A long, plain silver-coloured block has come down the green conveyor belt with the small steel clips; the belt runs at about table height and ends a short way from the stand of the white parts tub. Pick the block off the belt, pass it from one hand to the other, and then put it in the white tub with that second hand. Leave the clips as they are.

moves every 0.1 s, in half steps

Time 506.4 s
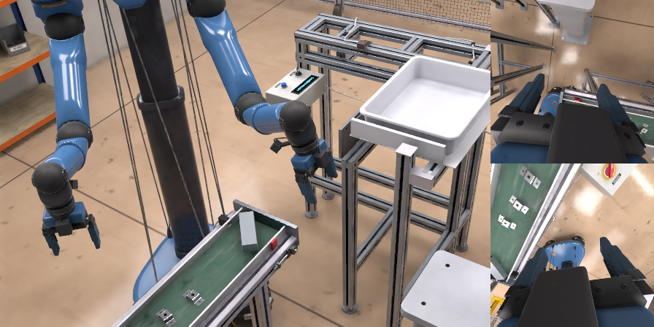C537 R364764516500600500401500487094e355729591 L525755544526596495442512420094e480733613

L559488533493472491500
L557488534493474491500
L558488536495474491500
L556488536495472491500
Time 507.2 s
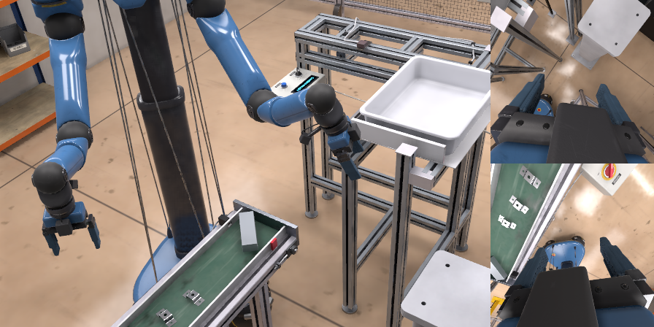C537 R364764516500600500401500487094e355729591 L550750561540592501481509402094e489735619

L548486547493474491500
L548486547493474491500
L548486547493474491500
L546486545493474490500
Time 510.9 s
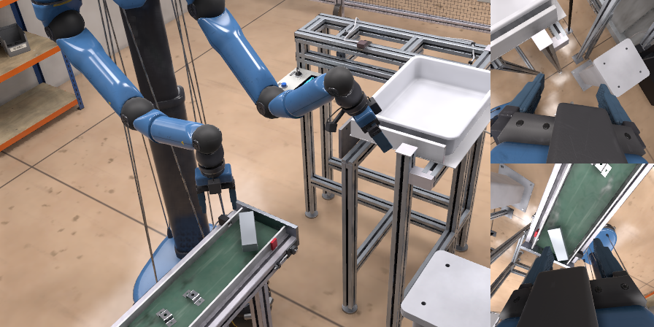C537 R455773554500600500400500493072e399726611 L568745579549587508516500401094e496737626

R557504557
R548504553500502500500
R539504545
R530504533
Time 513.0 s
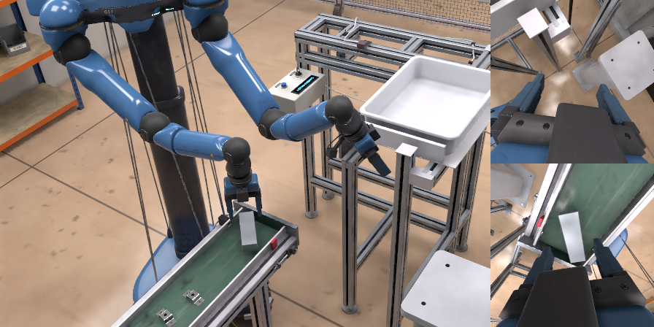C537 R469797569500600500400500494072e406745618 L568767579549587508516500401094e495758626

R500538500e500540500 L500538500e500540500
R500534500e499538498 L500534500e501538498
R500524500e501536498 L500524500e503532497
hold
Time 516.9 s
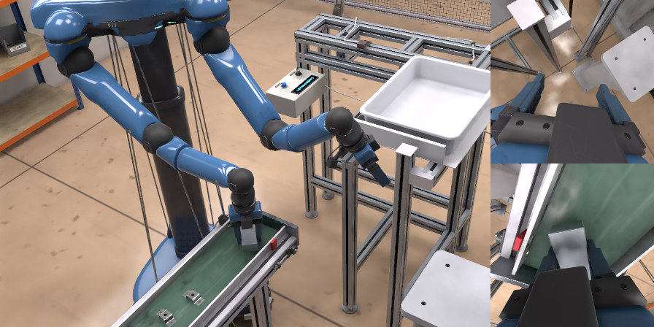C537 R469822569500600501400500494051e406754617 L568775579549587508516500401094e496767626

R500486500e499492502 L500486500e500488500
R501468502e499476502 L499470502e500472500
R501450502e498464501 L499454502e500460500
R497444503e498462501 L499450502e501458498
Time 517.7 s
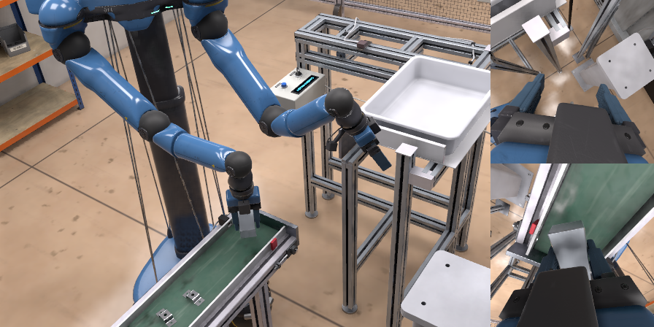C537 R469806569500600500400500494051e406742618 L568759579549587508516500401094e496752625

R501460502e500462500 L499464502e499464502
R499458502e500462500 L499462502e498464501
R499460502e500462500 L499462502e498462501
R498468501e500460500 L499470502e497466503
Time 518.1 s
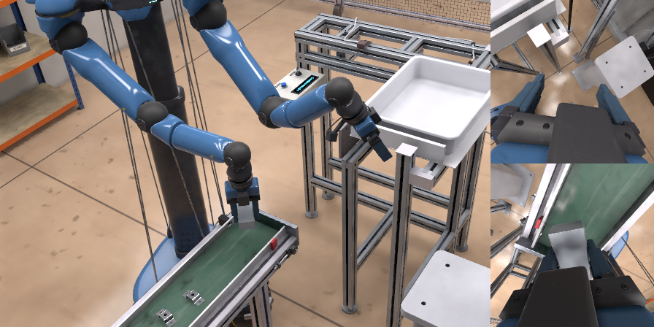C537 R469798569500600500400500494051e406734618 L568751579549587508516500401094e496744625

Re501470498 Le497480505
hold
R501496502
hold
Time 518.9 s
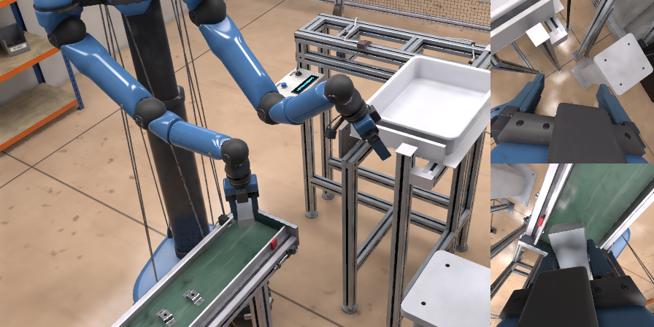C537 R469796569503600501400503494051e405732618 L567751578548588506513499401094e496742626

R496476495502500483500 L472520483493514512500
R494472493502498479500 L463526477490518515500
R494466493503498474500 L455530473488522518500
R493464491505500474500 L452528470487524520500
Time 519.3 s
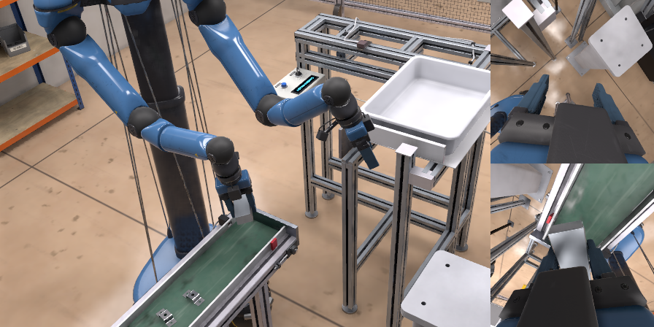C537 R468790567519598502402519493051e397741619 L559757573537593494500493400079e494745628

R493464491503500474500 L450524470487524520500
R493464491503500472500 L447522473487524520500
R494464493503498472500 L446520476485524521500
R493464491503498472500 L444518476484522519500
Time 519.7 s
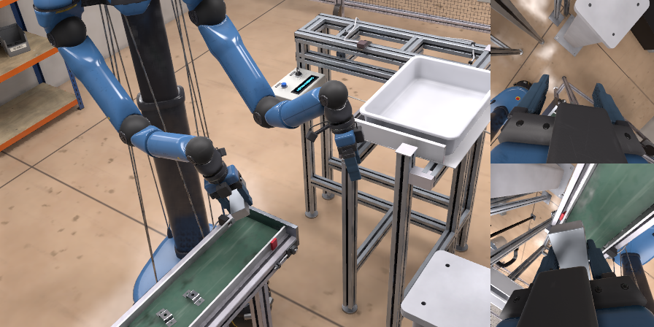C537 R467783565539592504408539493051e390747619 L548762566520596479484482403079e492748631

R492464494503500474500 L442516479484522519500
R493464491505500474500 L440512479485524521500
R493464491505500472500 L441510483485522521500
R493462491503498472500 L441506483484522519500
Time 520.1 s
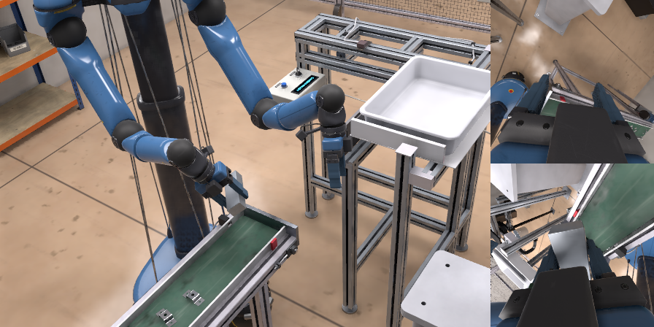C537 R466776563557582506418558494051e383750619 L535766561501594466471468410079e490752634

R492462492503498472500 L438504486484522519500
R492460492503500472500 L439500488485522521500
R492462492503500472500 L439498490483522521500
R492462492503500474500 L440496492483520521500
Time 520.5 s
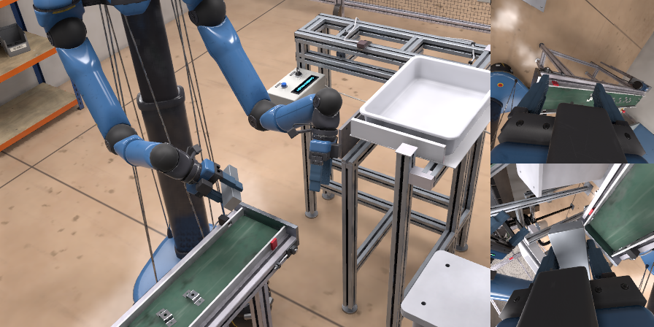C537 R464768561573568508432573494051e378753619 L521766558481588457463453420079e488755637

R492462492503500474500 L440494492483520521500
R492460492503498472500 L438492494483522519500
R492460492505498472500 L439488498483520519500
R490460492505500472500 L440484500483520521500
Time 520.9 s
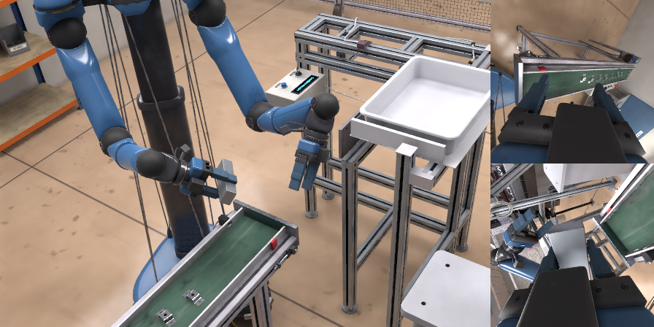C537 R463760559585551510449586496051e373755618 L508765557461578450460437433079e485757640

R490462492503500472500 L440484502483520521500
R492462492503500472500 L443480503481518520500
R492460492503500474500 L444478507481518520500
R490460492503498474500 L446476509481520522500
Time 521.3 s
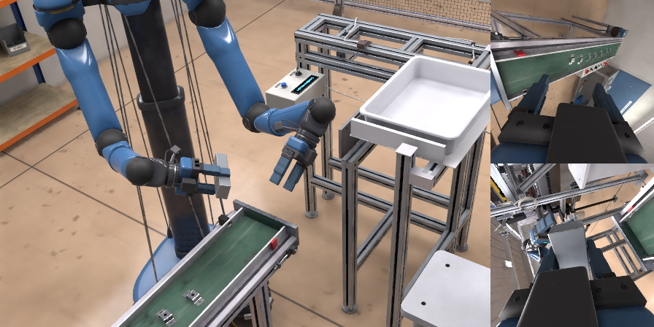C537 R461752557594533511467594497051e370756618 L495761557443563447462423449079e482760643

R490460492503498472500 L447476511481518522500
R489460491503500472500 L450472514481518522500
R489460491503500472500 L452468515481518522500
R490464492504500476500 L453468517481516522500
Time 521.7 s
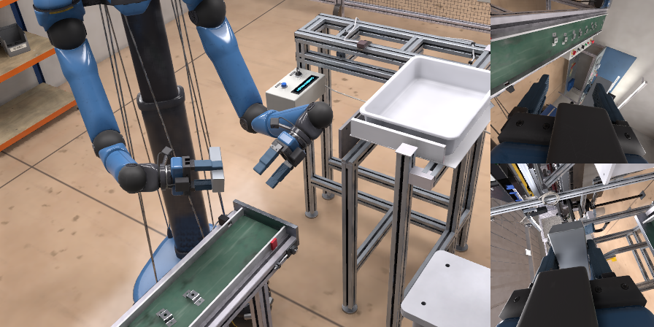C537 R459744555599512512488599499051e368756618 L484755560427545449470411466079e480762645

R493472496503500481500 L455468519481516522500
R493478498502500485500 L458466522479516522500
R496484499501500489500 L461464523479516522500
R498490501 L461464525479516522500
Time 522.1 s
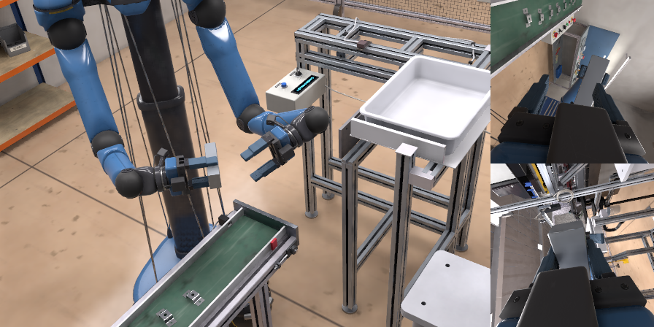C537 R457739554599501512500600500051e367757617 L475747564415524453482403483079e477764648

R498494501 L466466526481514522500
L472468524484512519500
L477472521486510516500
L484480517489508513500
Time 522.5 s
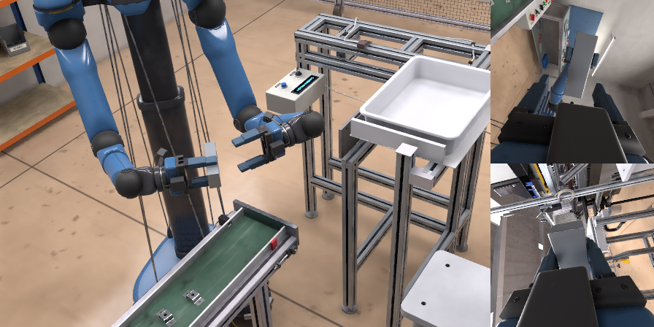C537 R457739553599500512500600500051e367757617 L468741569409506459496400496079e474766651

L491486513492506510500
L496492507
hold
L499498502
hold
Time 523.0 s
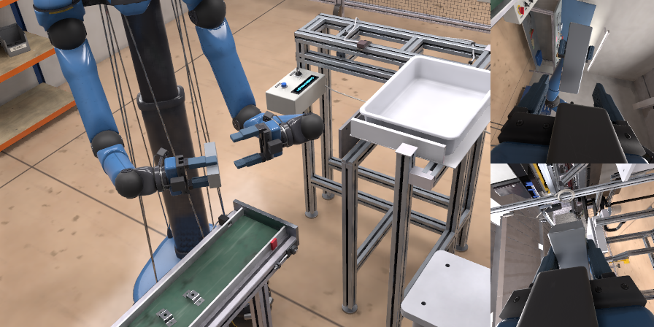C537 R457739553599500512500600500051e367757617 L467739571408500462500400500079e474766652

hold
hold
L499498502
R499496504
L499498502
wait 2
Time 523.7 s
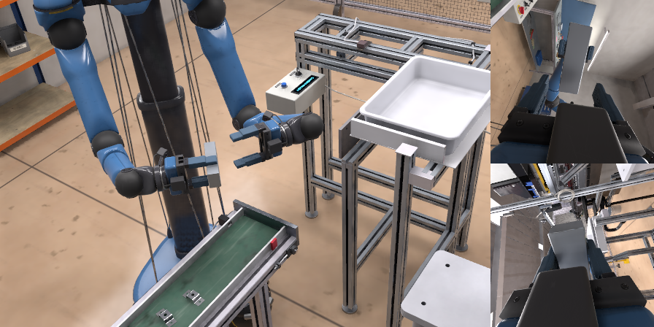C537 R457739554599500512500600500051e367757618 L467739571408500462500400500079e474766652

L494498500
L489498497
L481498493
L475500490
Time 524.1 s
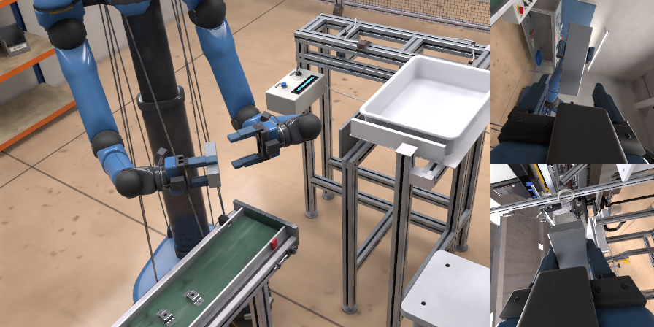C537 R457739554599500512500600500051e367757618 L465739570408500462500400500079e473766652

L468500488
L465498487498500501500
L463498485
L465498485
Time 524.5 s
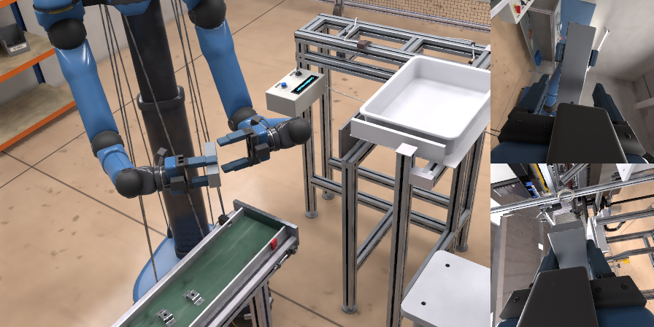C537 R457739554599500512500600500051e367757618 L457739566408500462500400500079e470767651

L470498488
L473500491
L480500495
L486498495
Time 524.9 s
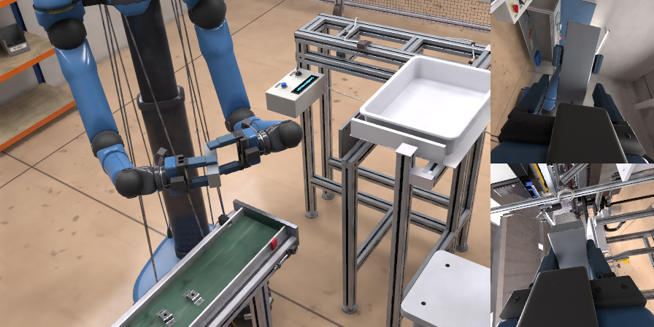C537 R457739554599500512500600500051e367757618 L451739564408500462500400500079e468767651

hold
L496498501
L499498502499500498460
L499498502499500498460
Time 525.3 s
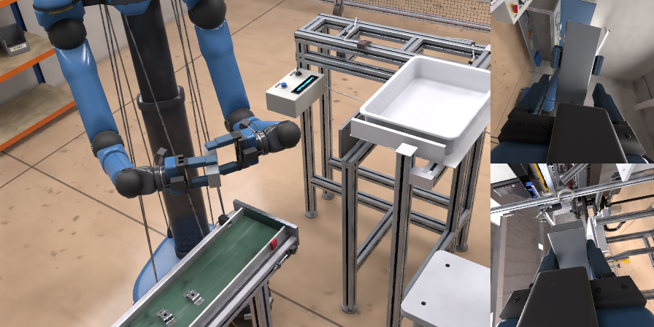C537 R457739554599500512500600500051e367757618 L450739563408500462500400500079e468767651

L501498502500500500460
L501500502500502500460
L499500502500500500460
L499498502498500501490
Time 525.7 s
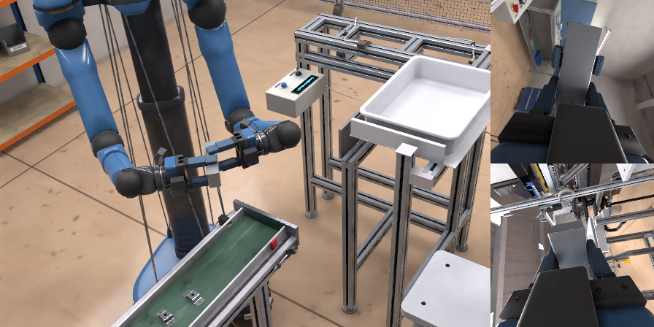C537 R457739554599500512500600500051e367757618 L450739564407500462500400500051e468767651

L498498501498500501490
L499498502500500500490
hold
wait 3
R500498500499500498540
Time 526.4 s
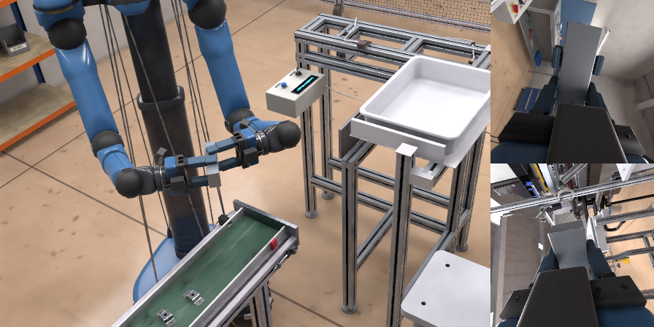C537 R457739554599500512500600500051e367757618 L450739564407500462500400500051e468767651

R500498500499500498540
R500498500500500500540
R498498501500500500540 L499496502
R499498502500500500538
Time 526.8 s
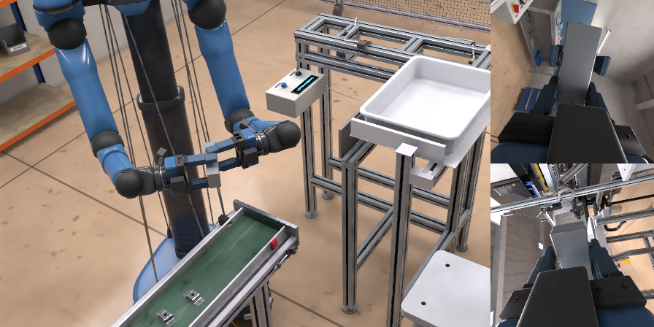C537 R457739554599500512500600500071e367756617 L450739564407500462500400500051e468767651

hold
hold
hold
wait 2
R494500502
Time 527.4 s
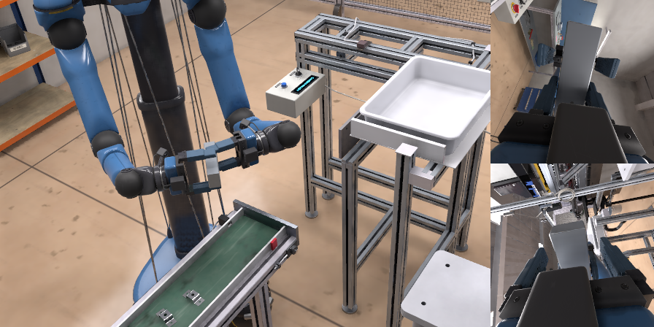C537 R457739554599500512500600500094e367757617 L450739564407500462500400500051e468767651

R484500500
R470498498
R460498497
R447500496
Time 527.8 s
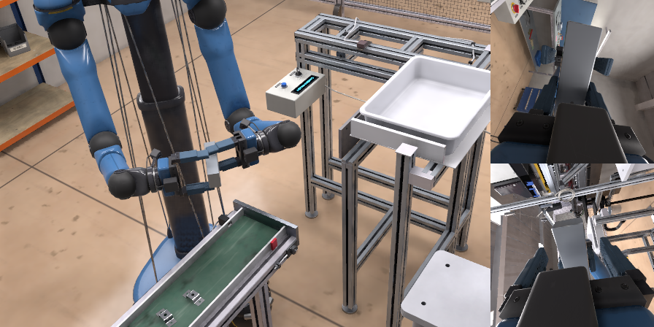C537 R451739553599500512500600500094e364758618 L450739564407500462500400500051e468767651

R434498493
R428498493
R428500493
R432498494
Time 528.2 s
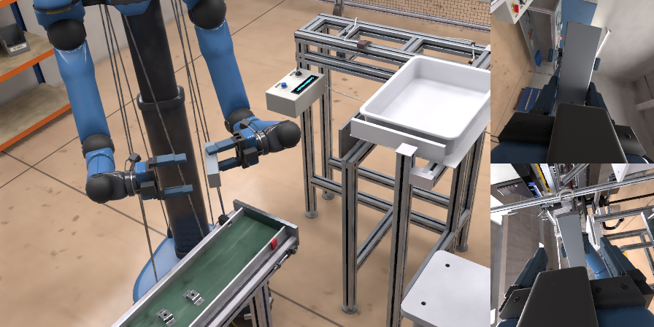C537 R436739551599500512500600500094e358759619 L450739564407500462500400500051e468767651

R443498495
R457500495
R468498496
R479498500
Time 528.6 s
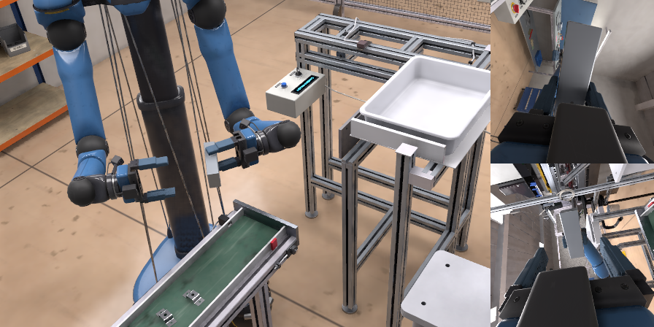C537 R426739550599500512500600500094e354760618 L450739564407500462500400500051e468767651

hold
hold
hold
L507500494499498496500
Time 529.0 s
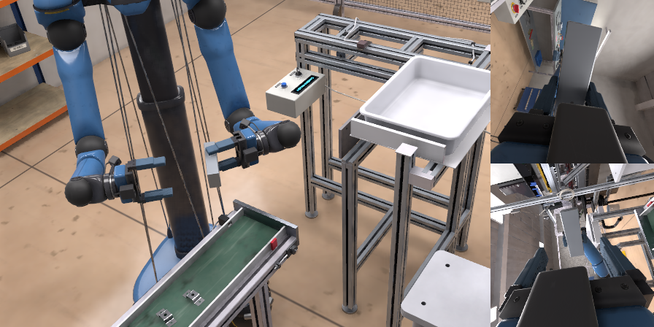C537 R425739550599500512500600500094e353760619 L450739563408501462499400500051e468767651

L515504486500494494500
L525506477501492489500
L533508470502490485500
L546512464503486481500
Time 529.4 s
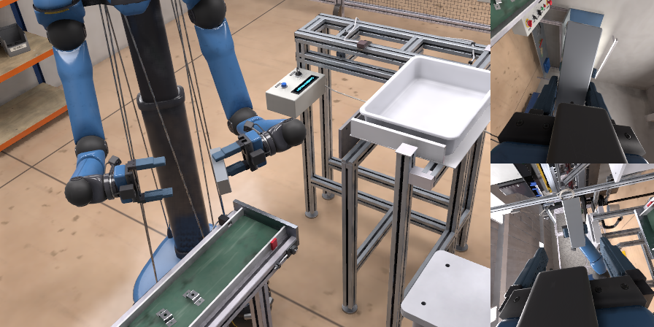C537 R425739550599500512500600500094e353760619 L457742557411511456489401497051e470766648

L560514461502482479500
L568514460504480478500
L573512463504480478500
R498498501 L576510468506480478500
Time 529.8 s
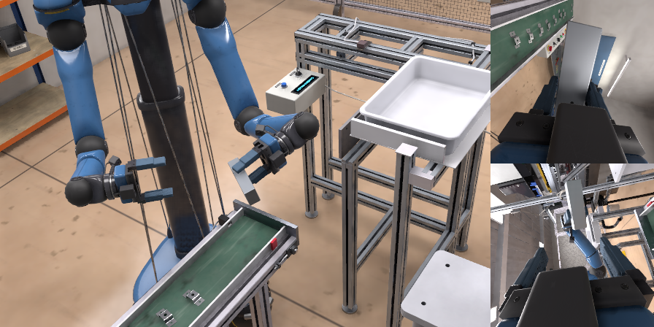C537 R425739550599500512500600500094e353760618 L472745548421527444473404490051e476762642

L582510473507480479500
L587508478507480479500
L588506482507480479500
L592506487507480479500
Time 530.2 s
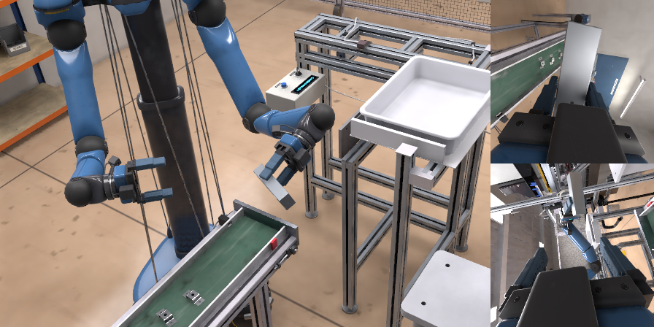C537 R425739549599500512500600500094e353760618 L491748543436543436461410479051e483757638

L594506495507478479500
L593504499507478481500
L592502504507480481500
L594502509510480483500
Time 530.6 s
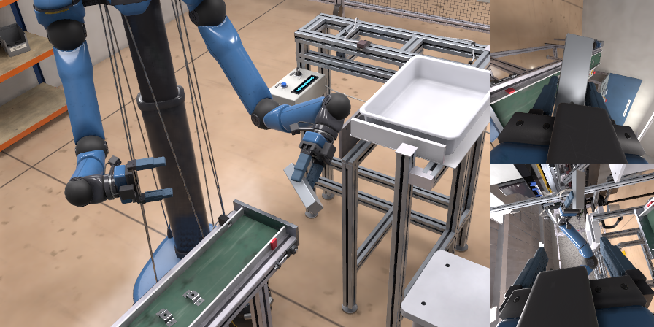C537 R425739550599500512500600500094e353760618 L512750543454556431452419466051e490753637

L593500514510480483500
L592498518508480485500
L591498521508480485490
L590498525511482487490
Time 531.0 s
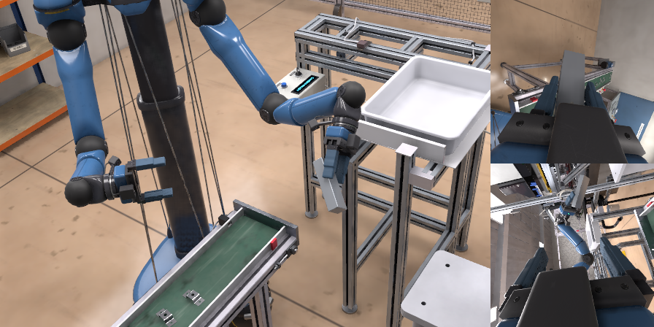C537 R425739550599500512500600500094e353760618 L533751546472566430449428453048e497749636

L590498531511482487490
L589496536511480487500
L585494539509480489500
L580494542509482489500
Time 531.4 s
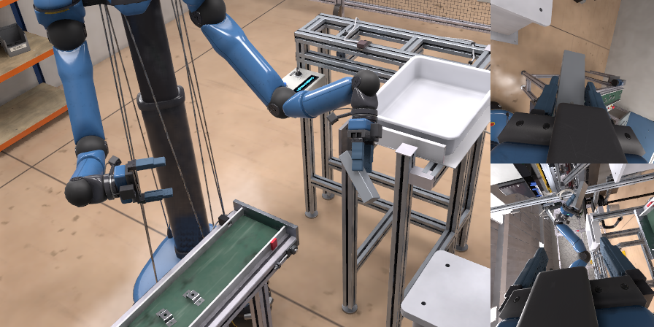C537 R425739549599500512500600500094e353760618 L553751554488574434451437439048e503745637

L579496547511482489500
L578496549512482490500
L576496551510484491500
L574494556510484491500
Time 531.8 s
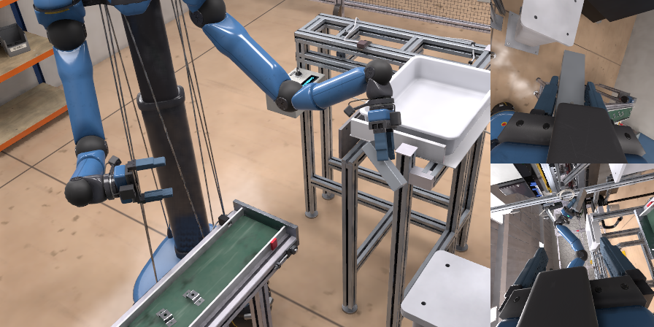C537 R425739550599500512500600500094e353760618 L571751565502580440455447428048e509741639

L570494559512482492500
L567492560512482492500
L566494565512482492500
L562494568510484493500
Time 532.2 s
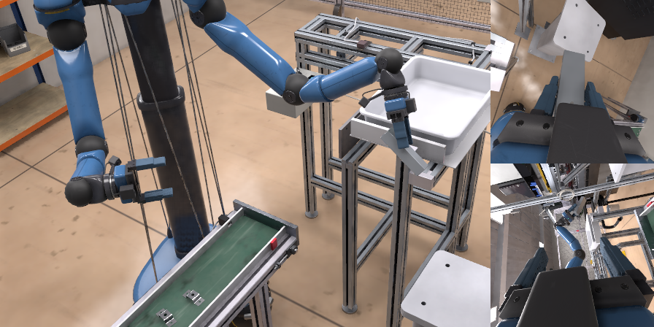C537 R425739550599500512500600500094e353760618 L586751578514585450463458417048e515737643

L561494570510484493500
L558494573513484494500
L554494574513484494500
L550494575512484497500
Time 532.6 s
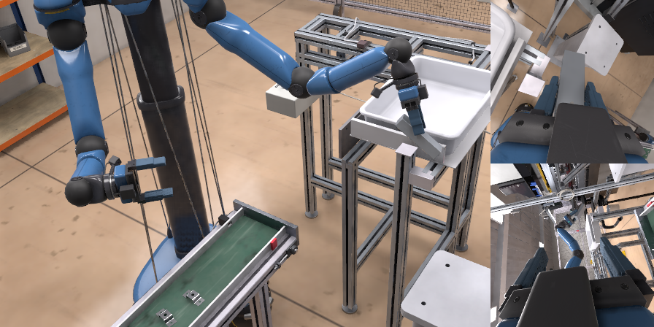C537 R425739550599500512500600500094e353760618 L599751594523589461472468410048e519734647

L549496578512484497500
L545494581512484497500
L541496582512484497500
L538498585512484499500
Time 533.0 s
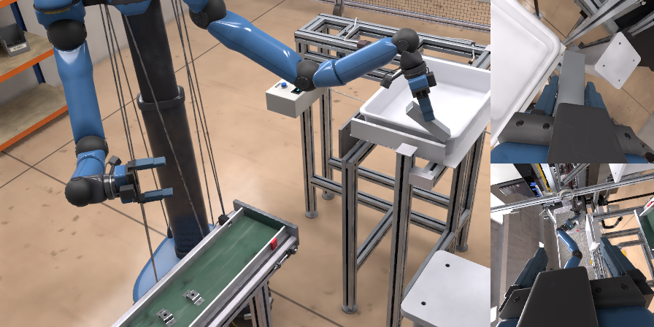C537 R425739550599500512500600500094e353760618 L610752612529592473483477404048e524732652

L536498585512484499500
L532498587512484499500
L529500590511484501500
L523500589511486501500
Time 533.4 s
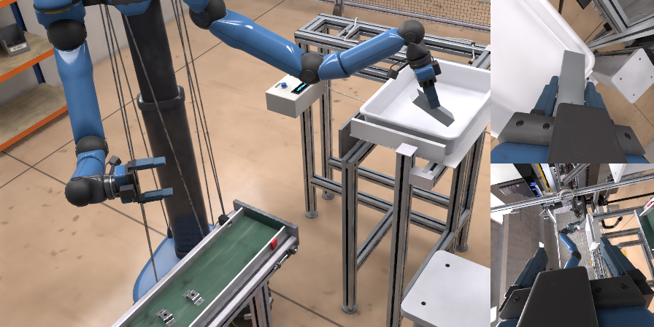C537 R425739550599500512500600500094e353760618 L617753631531594485495486401048e527729658

L521500590511486501500
L517502591511486503500
L513504592509486504500
L508504589509486504500
